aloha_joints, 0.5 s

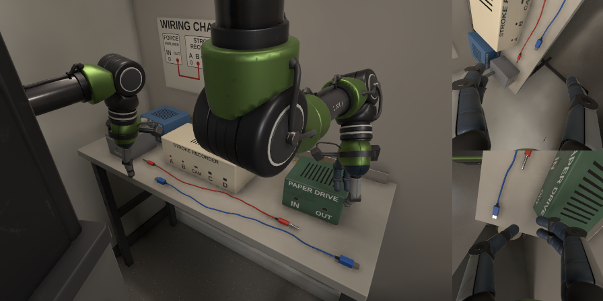R joints 33 -5 92 -24 -112 -39, 326 -431 143, 12 -7 -99, 99 6 12, 28, tips 0 -23 145, 12 22 147, -12 22 147. L joints -34 -14 107 -5 -101 35, 397 98 188, 59 15 -79, -81 7 -59, 126, tips 0 75 145, 12 -74 147, -12 -74 147. Torso joints 820. Base. Camera -199 -244 561, 84 14 -52, 15 -99 -2
[-0.587, -0.242, 1.860, -0.095, -1.762, 0.614, 1.00, 0.000, 0.075, 0.145, 0.012, -0.074, 0.147, -0.012, -0.074, 0.147, 0.583, -0.086, 1.614, -0.417, -1.947, -0.689, 0.22, 0.000, -0.023, 0.145, 0.012, 0.022, 0.147, -0.012, 0.022, 0.147, 0.820, 0.000, 0.000, 0.000]

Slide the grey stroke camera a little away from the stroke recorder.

[-0.589, -0.241, 1.860, -0.095, -1.763, 0.617, 1.00, 0.000, 0.075, 0.145, 0.012, -0.074, 0.147, -0.012, -0.074, 0.147, 0.584, -0.085, 1.612, -0.417, -1.946, -0.690, 0.22, 0.000, -0.024, 0.146, 0.012, 0.022, 0.147, -0.012, 0.022, 0.147, 0.820, 0.103, 0.119, -0.177]
